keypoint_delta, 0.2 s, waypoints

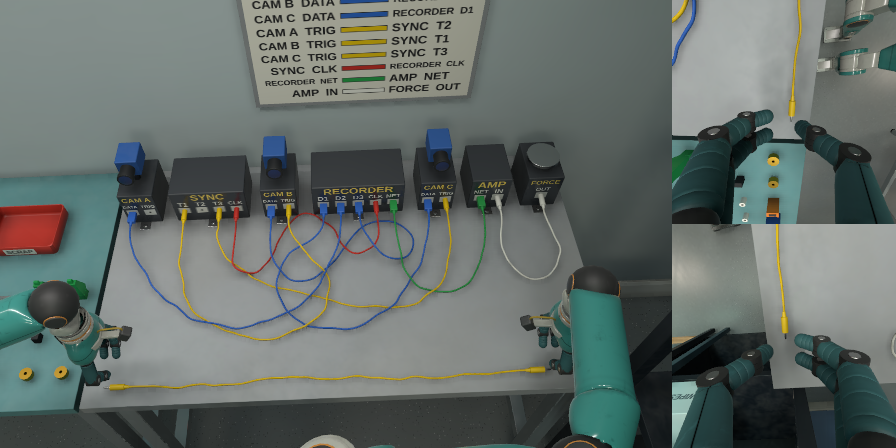R 365 1038 443, 0 100 0, -2 0 100, 23, tips 0 -20 145, 12 20 146, -12 20 146. L -458 1041 433, 0 100 0, 2 0 -100, 23, tips 0 20 146, 12 -20 146, -12 -20 147. Base. Camera 1913, -2 81 58, 100 3 0

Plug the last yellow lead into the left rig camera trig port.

R500501502500500500500500500t500500500i500500500m500501500 L500501503499500495499500504t500500500i500501500m500500500 B487499510
